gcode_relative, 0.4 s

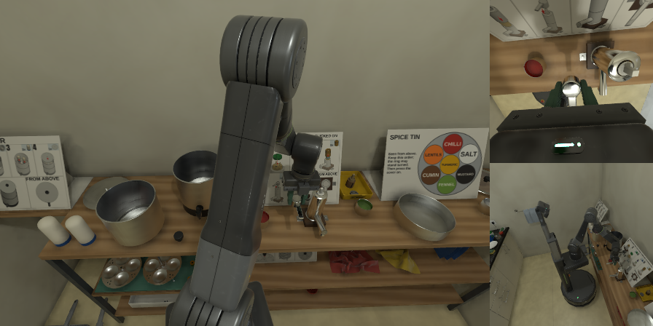R 367 -317 929, 0 0 -100, -21 -98 0, 35. Base. Camera -87 -22 1531, 74 -18 -65, -24 -97 0

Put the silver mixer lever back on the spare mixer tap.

G91 G1 X4.9 Y-61.4 Z56.7 A0.0 B-0.1 C0.8 S0.0
